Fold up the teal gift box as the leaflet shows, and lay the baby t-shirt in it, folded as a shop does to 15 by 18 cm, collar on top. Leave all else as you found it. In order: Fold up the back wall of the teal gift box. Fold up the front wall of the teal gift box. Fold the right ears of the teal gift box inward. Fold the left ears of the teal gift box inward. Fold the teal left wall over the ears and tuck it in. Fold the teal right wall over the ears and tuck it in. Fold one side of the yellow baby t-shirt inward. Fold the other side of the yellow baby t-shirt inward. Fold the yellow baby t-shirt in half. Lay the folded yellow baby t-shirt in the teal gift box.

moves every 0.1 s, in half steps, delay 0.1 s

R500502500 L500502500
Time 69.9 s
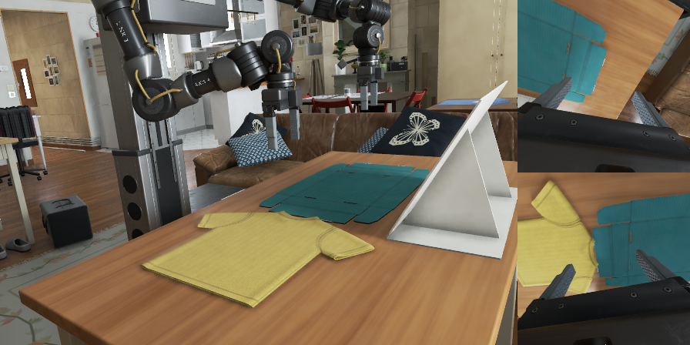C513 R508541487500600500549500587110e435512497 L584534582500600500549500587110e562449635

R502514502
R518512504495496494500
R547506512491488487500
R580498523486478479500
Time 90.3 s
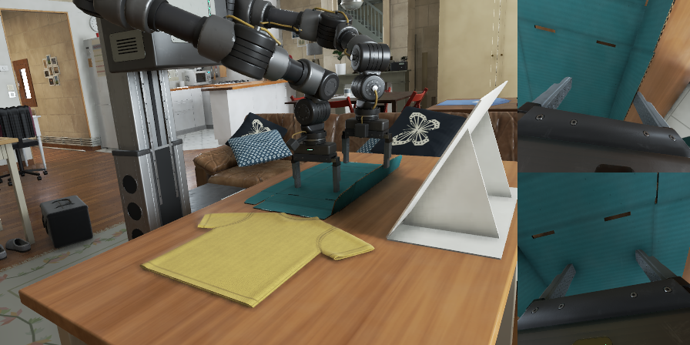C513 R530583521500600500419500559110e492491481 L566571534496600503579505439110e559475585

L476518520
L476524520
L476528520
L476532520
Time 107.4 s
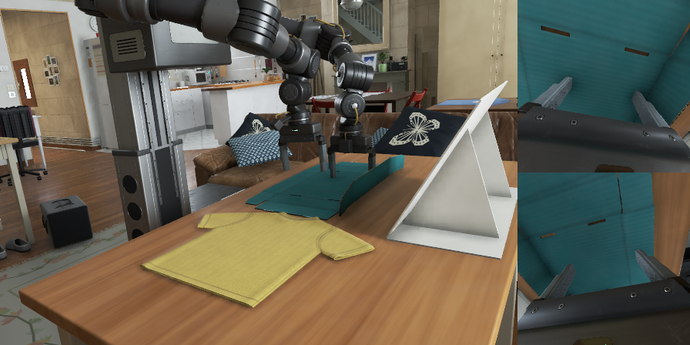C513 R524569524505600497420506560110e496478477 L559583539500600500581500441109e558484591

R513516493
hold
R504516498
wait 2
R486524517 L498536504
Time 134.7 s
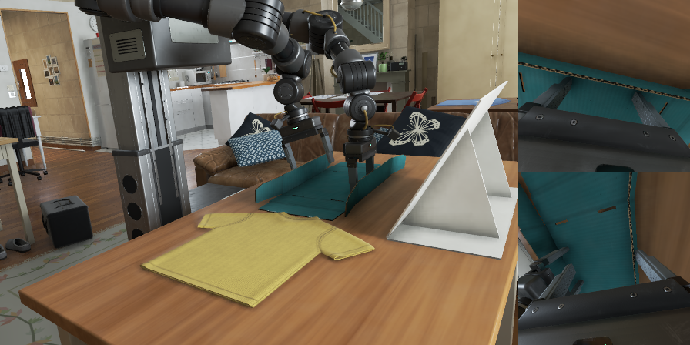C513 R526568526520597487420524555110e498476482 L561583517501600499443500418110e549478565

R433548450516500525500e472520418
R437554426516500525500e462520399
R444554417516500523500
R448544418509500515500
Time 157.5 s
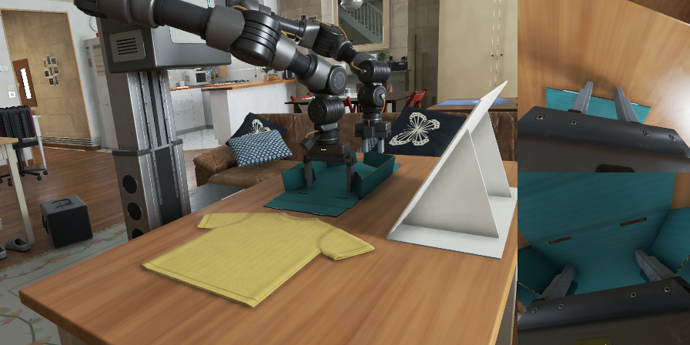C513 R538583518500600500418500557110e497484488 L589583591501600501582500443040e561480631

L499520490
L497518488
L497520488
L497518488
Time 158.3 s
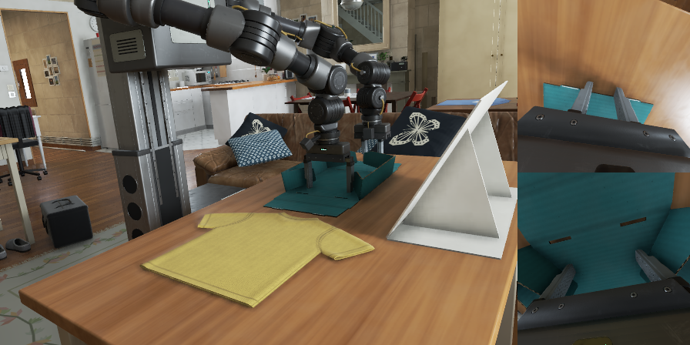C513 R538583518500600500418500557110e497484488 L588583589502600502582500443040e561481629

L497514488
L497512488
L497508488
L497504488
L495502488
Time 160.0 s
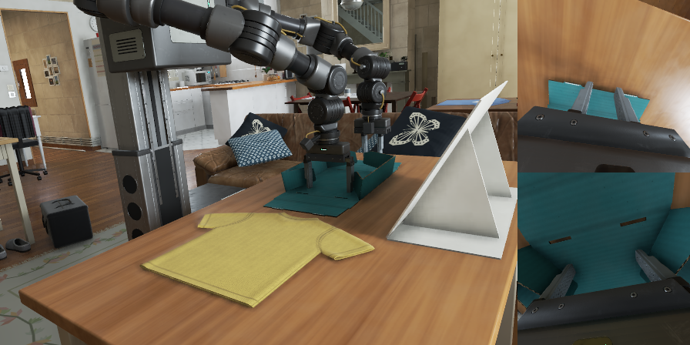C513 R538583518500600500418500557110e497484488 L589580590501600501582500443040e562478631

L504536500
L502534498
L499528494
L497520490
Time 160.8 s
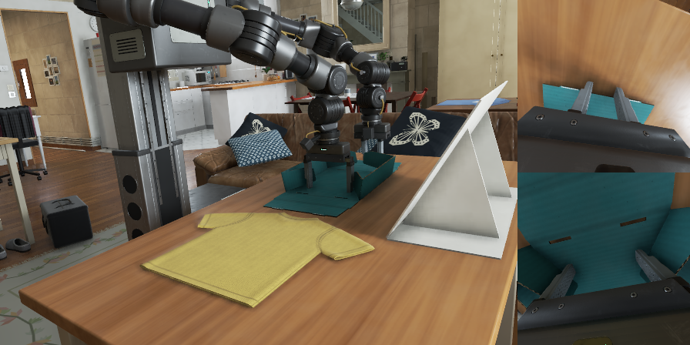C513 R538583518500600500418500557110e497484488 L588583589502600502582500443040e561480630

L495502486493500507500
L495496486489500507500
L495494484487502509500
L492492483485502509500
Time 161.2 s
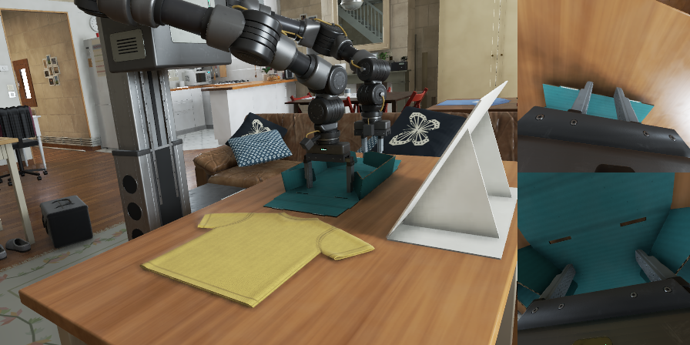C513 R538583518500600500418500557110e497484488 L588580589499600497582500443040e561478633

L490492479483500512500
L488492477483500514500
L490500479
L492510483493502507500
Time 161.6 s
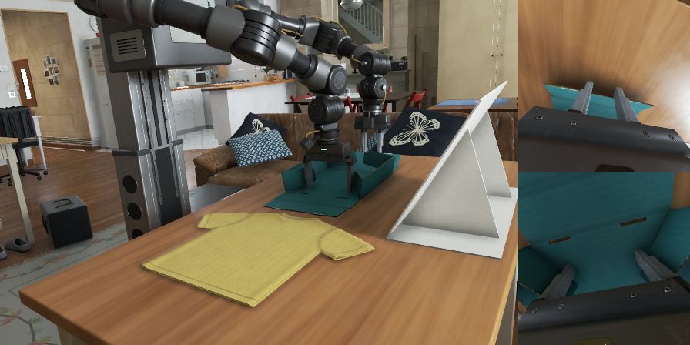C513 R538583518500600500418500557110e497484488 L587575587493599489582500443040e561476636

hold
hold
hold
hold
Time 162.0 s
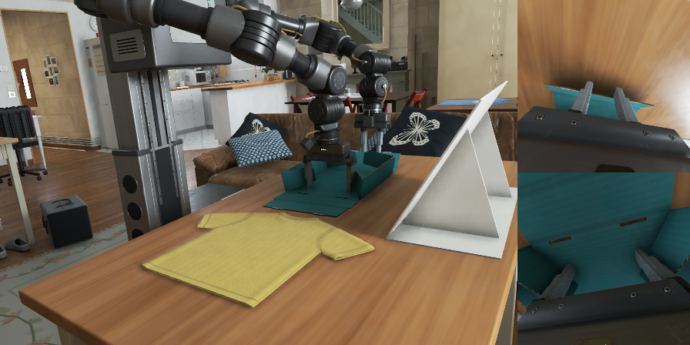C513 R538583518500600500418500557110e497484488 L586575587492599488582500443040e561476636

L492508483496500502500
L488498475494500505500
L485494469
L485496469
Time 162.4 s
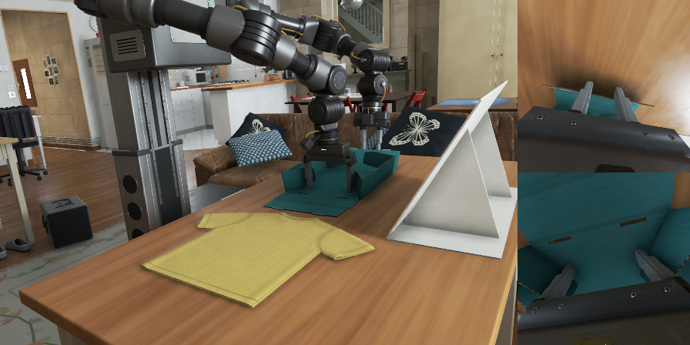C513 R538583518500600500418500557110e497484488 L585572584491599486582500443040e561475637

L485498469500500500500
L485500467502500500500
L483506467506500497500
L483510469506502497500
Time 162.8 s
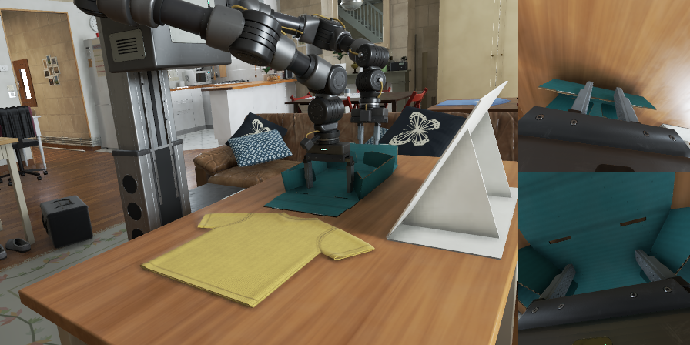C513 R538583518500600500418500557110e497484488 L581569579492599488582500443040e562474635

L490514479506502497500
hold
L502516496500500500500
hold
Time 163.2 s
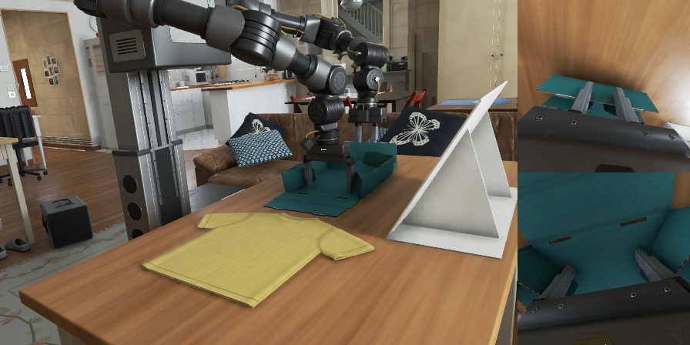C513 R538583518500600500418500557110e497484488 L580569577494599491582500443040e563474633

hold
hold
L495506486
L488496475e507486489
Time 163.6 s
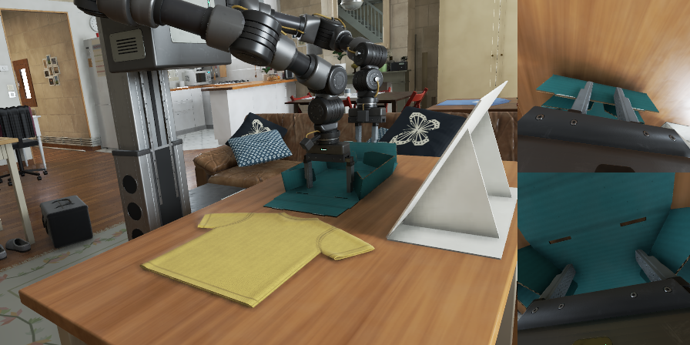C513 R538583518500600500418500557110e497484488 L579568577494599490582500443040e563474633

L483488465
L481490464
L478492462
L474498462
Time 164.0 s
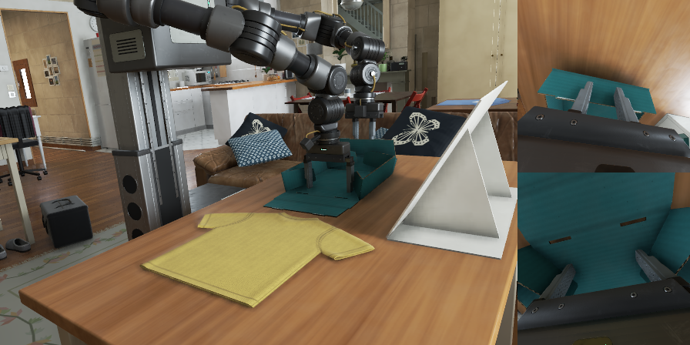C513 R538583518500600500418500557110e497484488 L575563571494599490582499443040e564472630

L474502458
L474508456
L476514456
L478522458
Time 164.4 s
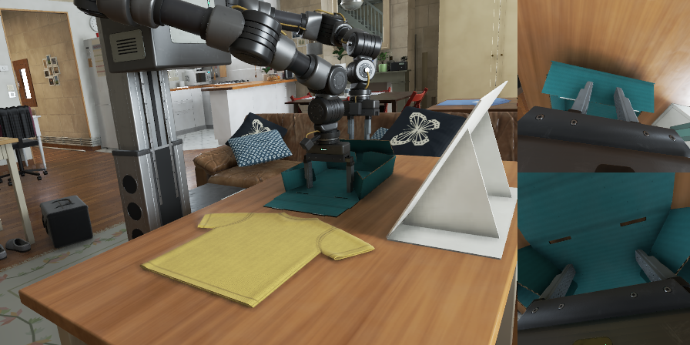C513 R538583518500600500418500557110e497484488 L570561563494599490582499443040e565472625

L481526464
L485528469
L494524480
hold
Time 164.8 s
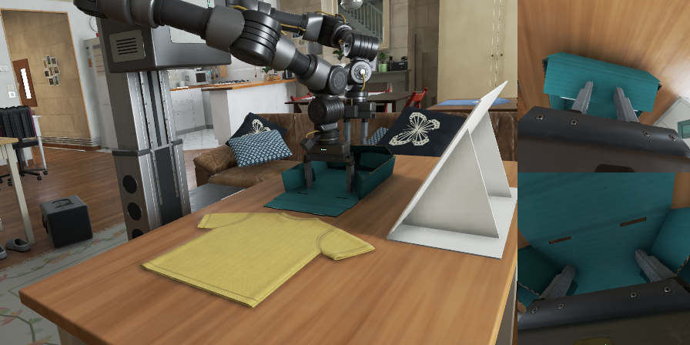C513 R538583518500600500418500557110e497484488 L566562557493599490582500443040e565474620

hold
hold
L506520501498516500500
L510520503496530498500
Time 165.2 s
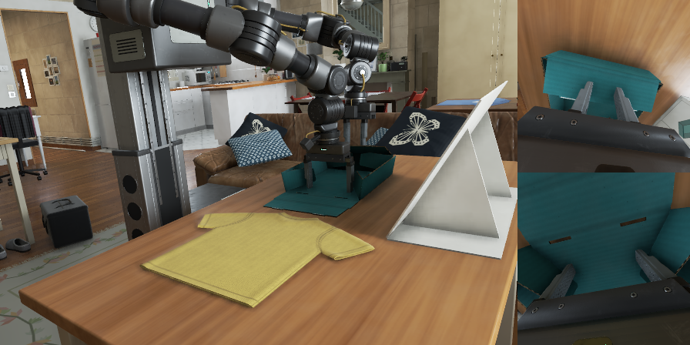C513 R538583518500600500418500557110e497484488 L566562557493599490580499440040e565474620

L513522505496540496500
L513522505496542496500
L512522503496542498500
L514522503496542498500
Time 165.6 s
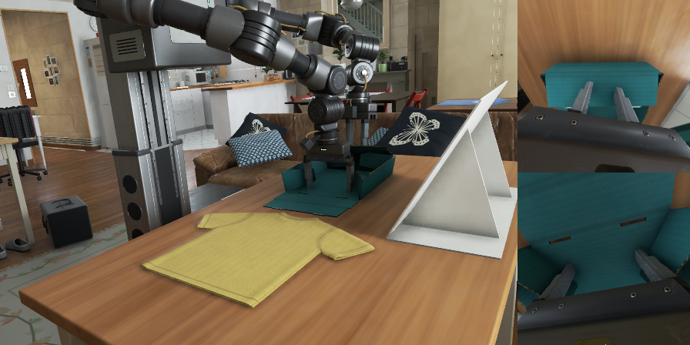C513 R538583518500600500418500557110e497484488 L568563558492599488561495421040e565473621

L514522503496542496500
L516522502496544496505e504484498
L516522502496542496500e504486498
L514522503496542496504
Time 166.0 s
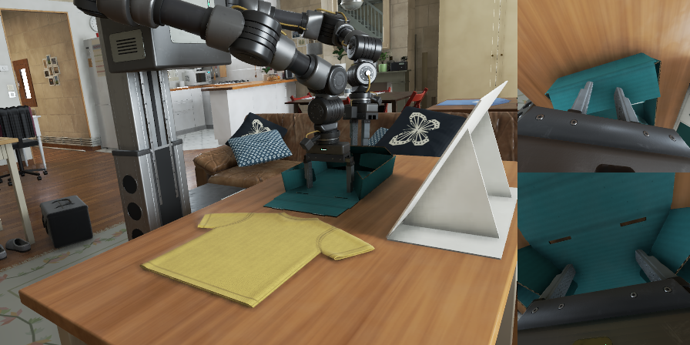C513 R538583518500600500418500557110e497484488 L570563559491599487536491407042e565471621

L514522503496542496500
L516520502496542496500
L516520501495542494500
L514522501493542495504
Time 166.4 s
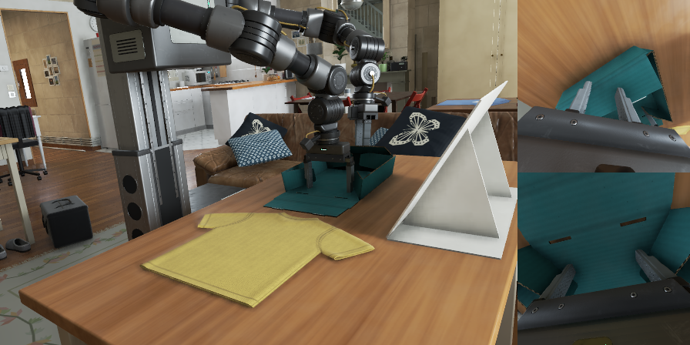C513 R538583518500600500418500557110e497484488 L572563559491599486509487401044e566469621

L514522499493542495500
L514522499496542496504
L514522499495544494500
L514520497495542494500
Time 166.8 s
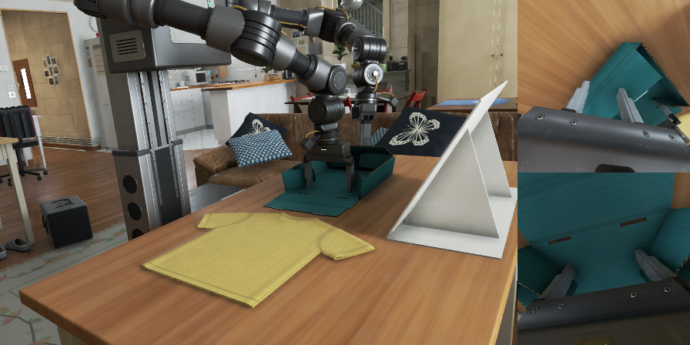C513 R538583518500600500418500557110e497484488 L574564559490598485481483403050e566468620

L514520497493542495500
L514520495493542495500
L513520493493542495500
L511522491494540497503
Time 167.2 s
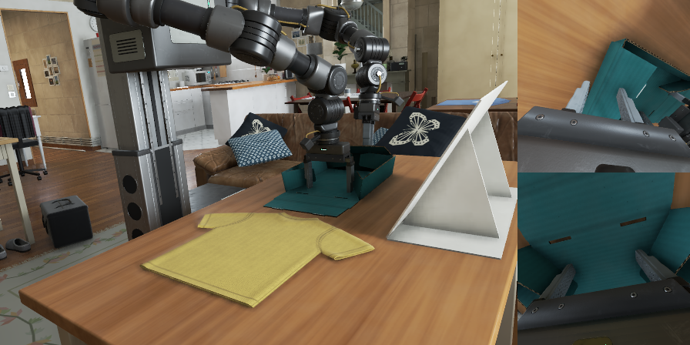C513 R538583518500600500418500557110e497484488 L576564558489598483454479413050e566467619

L501528492486526503500
L491532495479512512500
L492530499483502512496
hold
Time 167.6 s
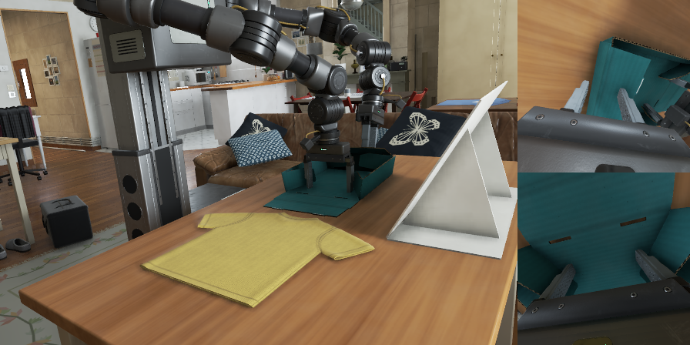C513 R538583518500600500418500557110e497484488 L576566557482595474446468422049e566469622

hold
L500520500500500500500
hold
hold
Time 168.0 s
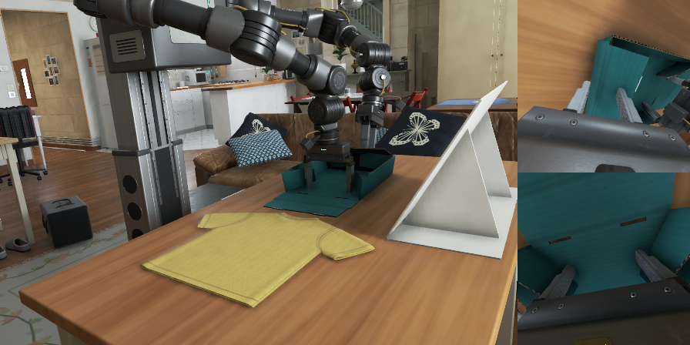C513 R538583518500600500418500557110e497484488 L575566556482594473446467423048e565470623

hold
L496526500493500509500
L492532497485500513503
L488536497485500511500
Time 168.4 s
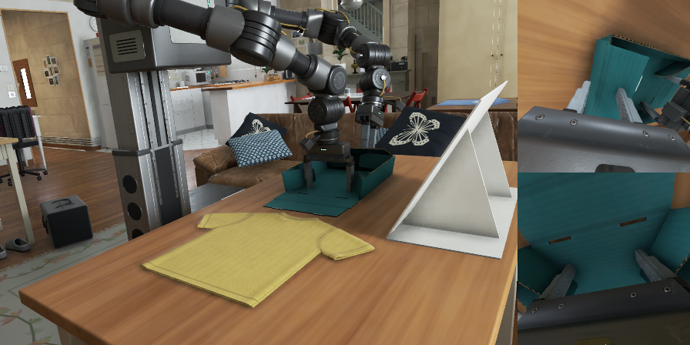C513 R538583518500600500418500557110e497484488 L575567556478592468447461424048e565471625

L484536498494500505495
L482538498502500500500
L484540499508502497489
L486544501513502493500
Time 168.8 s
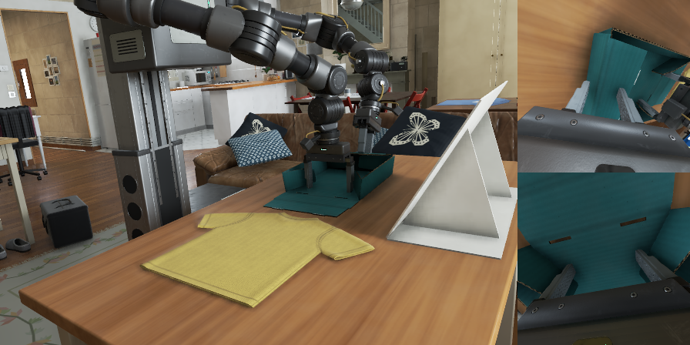C513 R538583518500600500418500557110e497484488 L572570556477591466448459425040e564474625

L493544507517500490495
L493542509521500488500e503496472
L489542509521500490500
L494534505515500493500
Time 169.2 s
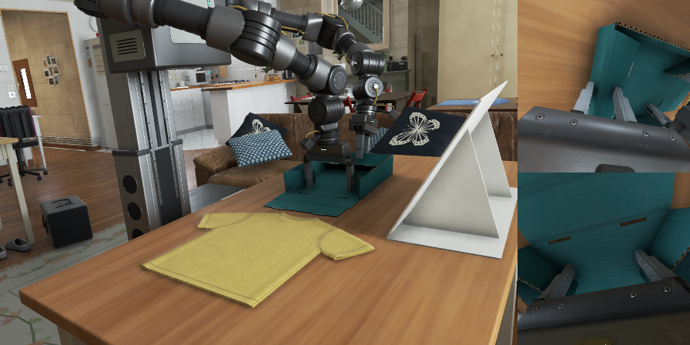C513 R538583518500600500418500557110e497484488 L570573557485596477445472421036e565473621

hold
hold
hold
L499530506508500497494
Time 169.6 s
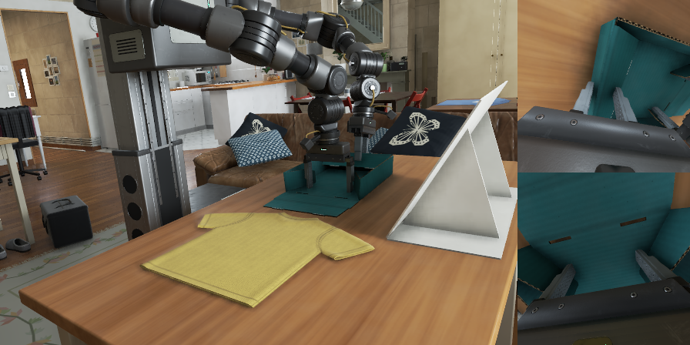C513 R538583518500600500418500557110e497484488 L570574557487597479444475421036e565473620

L497534508515500493490
L497536512519500490489
L495536509519500490490
L495534511517500490500
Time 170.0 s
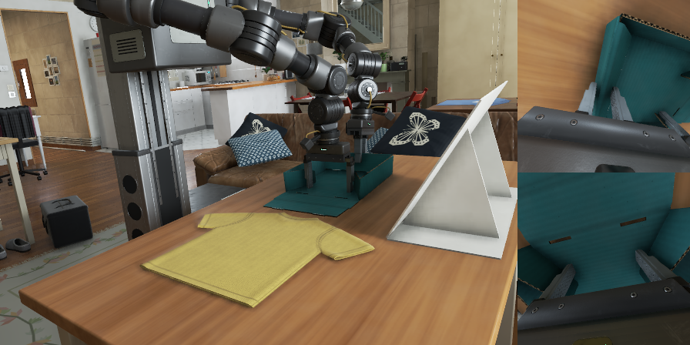C513 R538583518500600500418500557110e497484488 L570576559494599489443488418021e565473615

L495532509515500493490
L497534510514500495490
L497536512512500497500
L498538516510500497500
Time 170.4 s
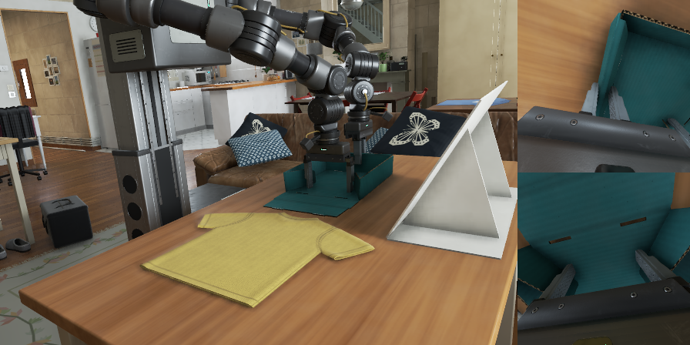C513 R538583518500600500418500557110e497484488 L570576559499600496443496418020e565473611

L500540518510500499490
hold
hold
hold
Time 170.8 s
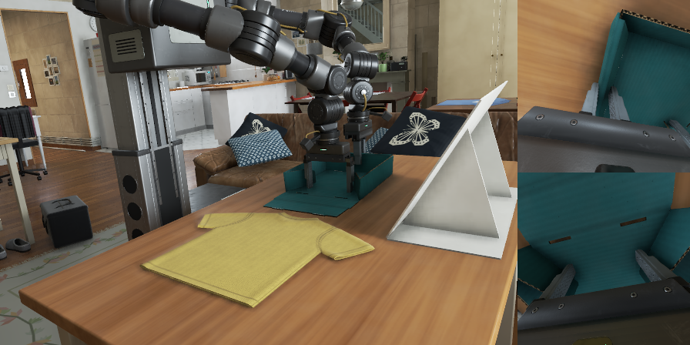C513 R538583518500600500418500557110e497484488 L570576559500600497443498418020e565473611

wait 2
L500536518
L500532518
L500530518
L499526516
L501522516
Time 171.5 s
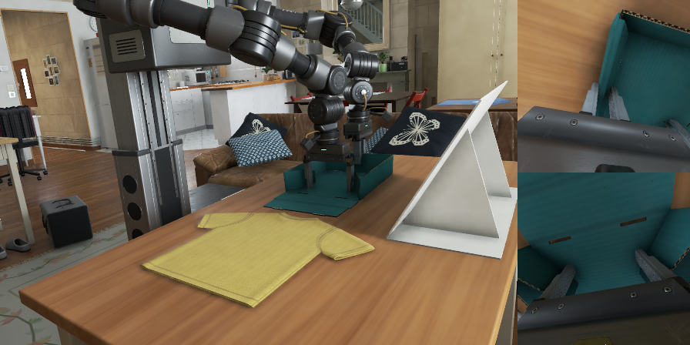C513 R538583518500600500418500557110e497484488 L570576559500600497443497418020e565473611

L501518514
hold
hold
L503518510
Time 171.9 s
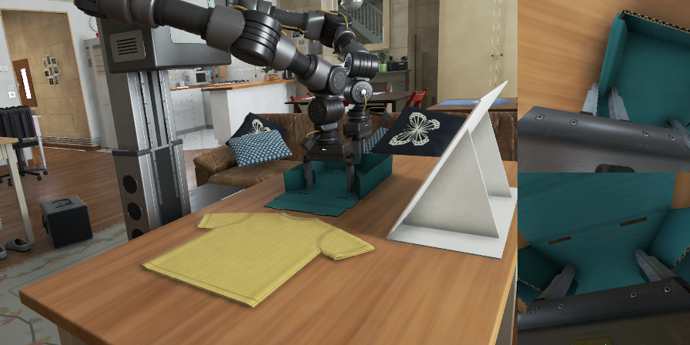C513 R538583518500600500418500557110e497484488 L570576560500600497443497418019e565473611

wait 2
L501518506506502499514
L498518504506502499505
hold
L498520502506502499505
L504526500
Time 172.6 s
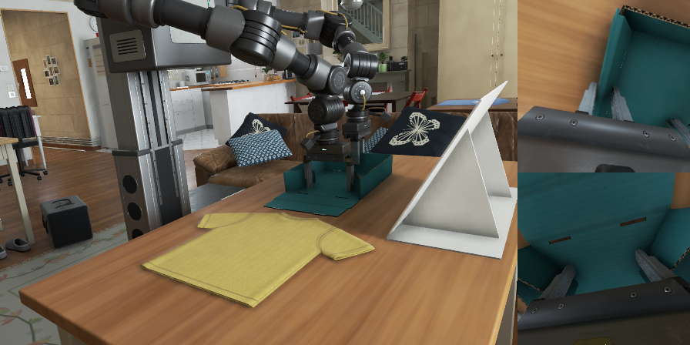C513 R538583518500600500418500557110e497484488 L569576560500600498443499418025e565473611

L504532500504500500503
L504540500
L504542500
L504542500
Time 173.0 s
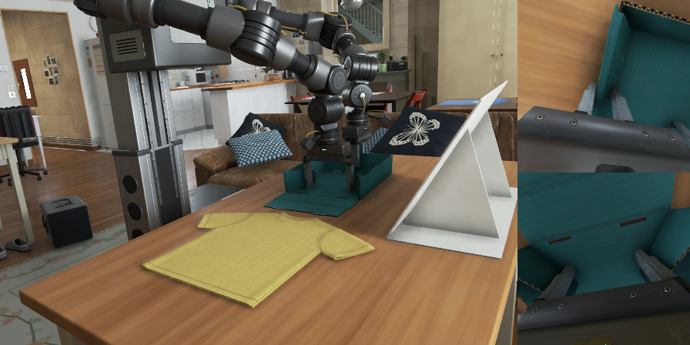C513 R538583518500600500418500557110e497484488 L569579560500600500443500418028e564475609

L504536500500500500490
L506530503
L509526507500500500481
L509526507
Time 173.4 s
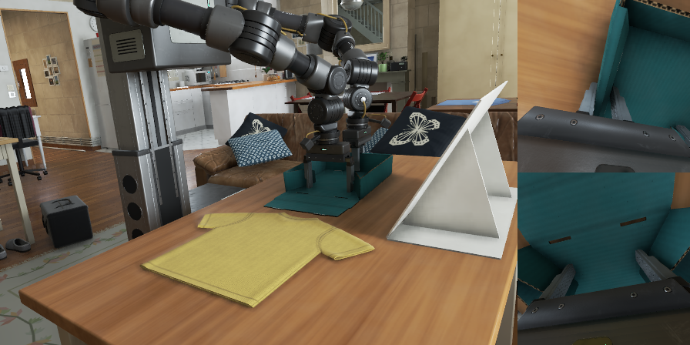C513 R538583518500600500418500557110e497484488 L569581560499600498443498418023e564476609

L509526509504500498490
L509526507506500495490
L509526507504500496491
L509526507504500498491
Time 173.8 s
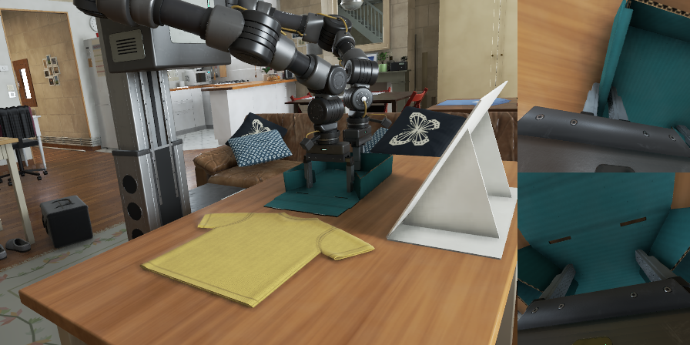C513 R538583518500600500418500557110e497484488 L569581561499600499443499418015e564476609

L509526505502500498492
L504526502502500500495
L504526502502500500495
L504526502
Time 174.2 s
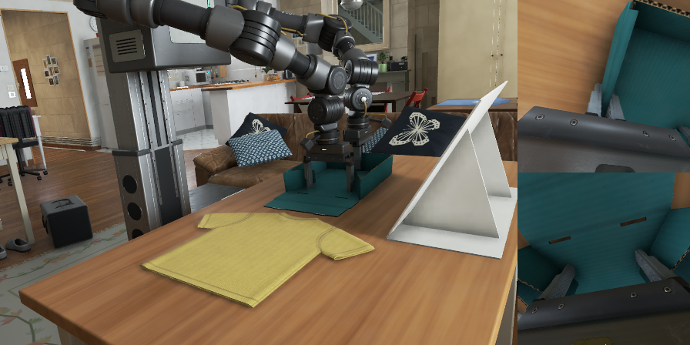C513 R538583518500600500418500557110e497484488 L570581561500600500443500418009e564476609

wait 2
L504528502500500500508
L504530500500500500490
hold
L504530502500502500514
L504528502500502500511
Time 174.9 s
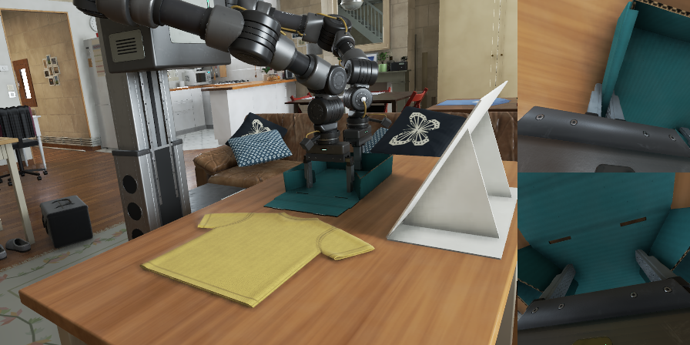C513 R538583518500600500418500557110e497484488 L570581561501600500443500418010e564476609

L504524502500500500512
L506502497
L504484498
L502464500
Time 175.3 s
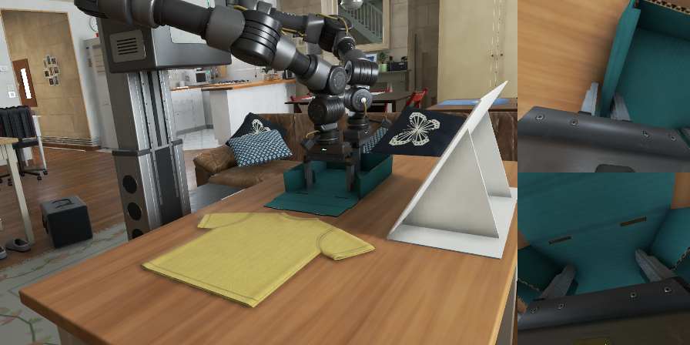C513 R538583518500600500418500557110e497484488 L570580562501600500443500418022e564475610

L500452500
L500450500e511452513
L502460500
L504482500
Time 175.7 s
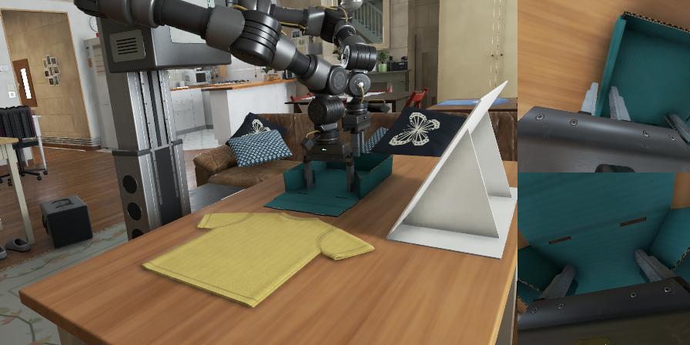C513 R538583518500600500418500557110e497484488 L570567562501600500443500418022e566467613

hold
L502516498
hold
hold
L499518494500502502485
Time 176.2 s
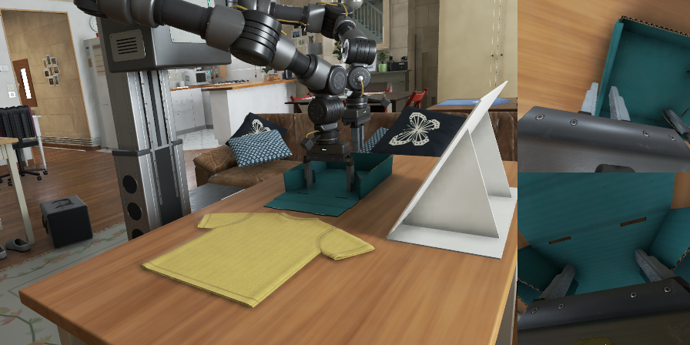C513 R538583518500600500418500557110e497484488 L569566562501600500443500418022e567466613

L497520488500500502478
L499524488
L501526492500500500500
L502528498
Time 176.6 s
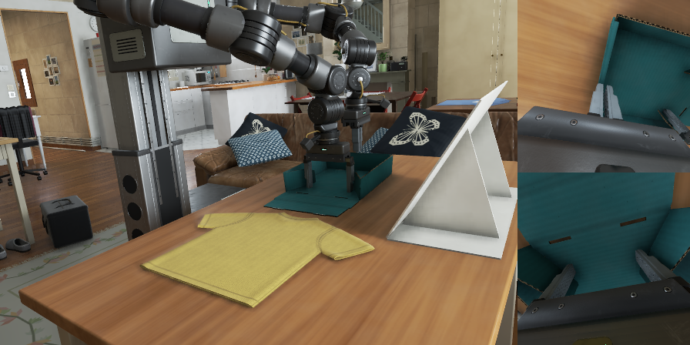C513 R538583518500600500418500557110e497484488 L569567560500600500443500418000e566467611

L502528500
L504530500
L504530498
L504530500
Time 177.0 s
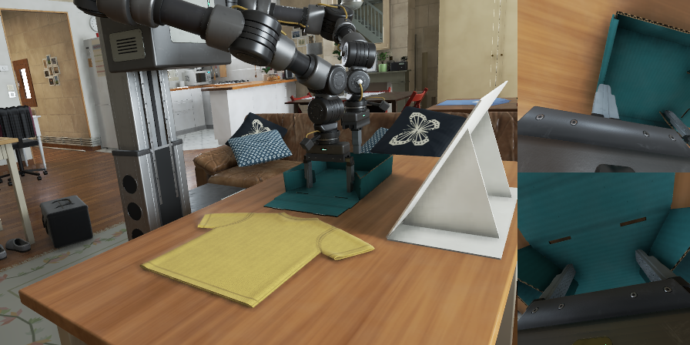C513 R538583518500600500418500557110e497484488 L568568560500600500443500418000e566468611

hold
L504528500
hold
hold
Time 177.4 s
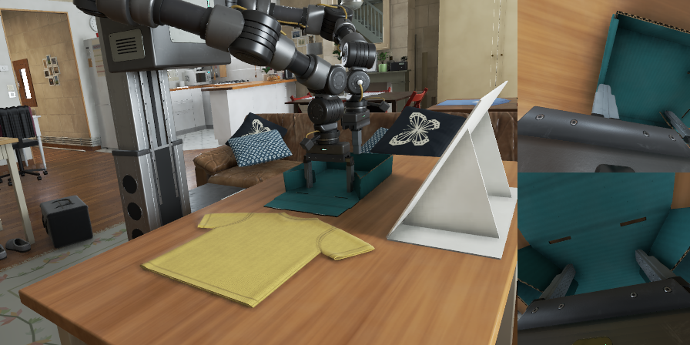C513 R538583518500600500418500557110e497484488 L568568560500600500443500418000e566468611

L504530498
L504534498
L504536498
L504538500
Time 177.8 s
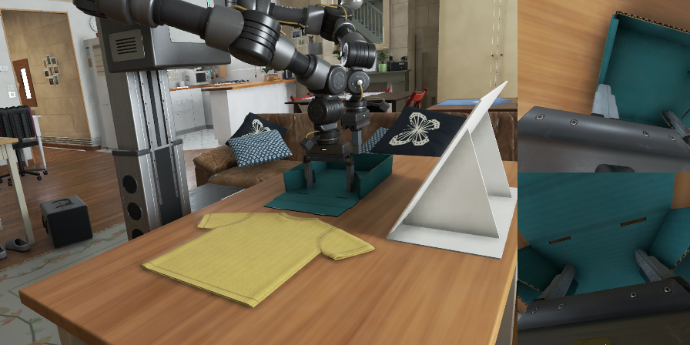C513 R538583518500600500418500557110e497484489 L568568560501600500443500418000e566468611

hold
hold
L504538500
hold
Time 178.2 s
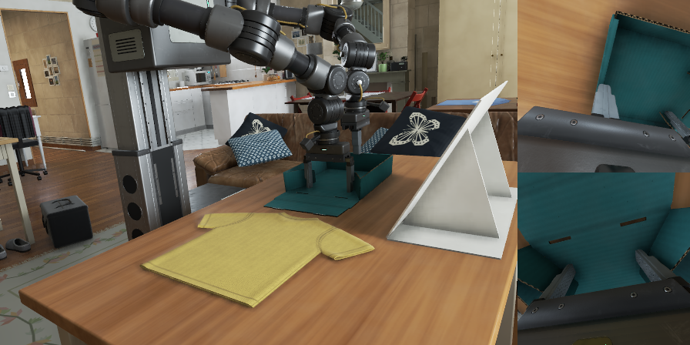C513 R538583518500600500418500557110e497484489 L568569560501600500443501418000e566468611

R500532496
R497516492
R490500483e503482464
R478494462
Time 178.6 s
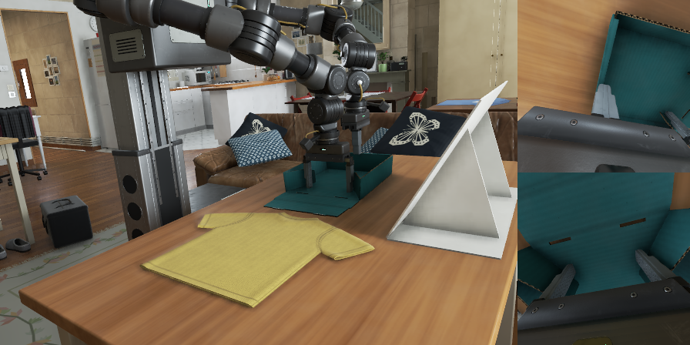C513 R537582517500600500418500557110e496483485 L568569560500600500443501418000e566468611

R467494445500500500500 L504538500
R457504432
R455510424500500502490 L504532500
R452514420500500502500 L504510498
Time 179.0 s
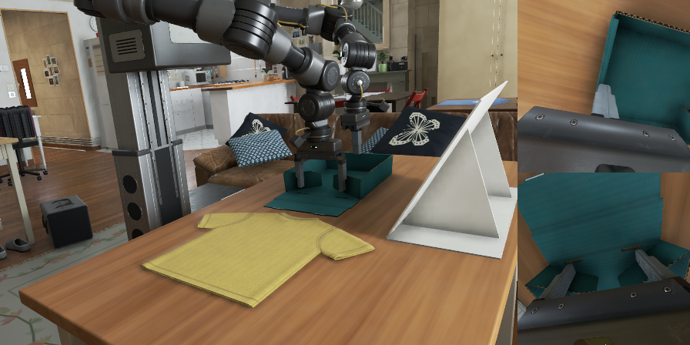C513 R529579505501600500418501557110e493480468 L568569560501600500443501418000e566468611

R450516418500500502465e461490409 L497494486498500500530
R446514417e458488412 L476492458498500500500
R442514417500500500460e454488416 L454508434500500500540
R442516421500500500460e453492424 L447538427500500500540
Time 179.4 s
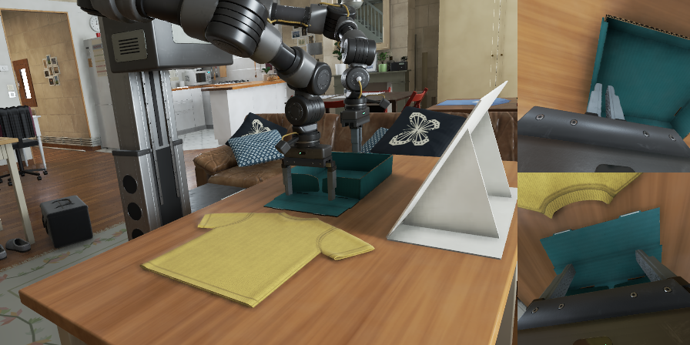C513 R519578489500600500418500557097e485478451 L565566554500600500443500418024e566467606

R449522428500500500460e456498438 L454566436500500500540
R465528445500500500460e466498455 L467590453500500500540
R479528464500500502470e475504472 L479594472500500500528
R490524483e489504489 L489576489
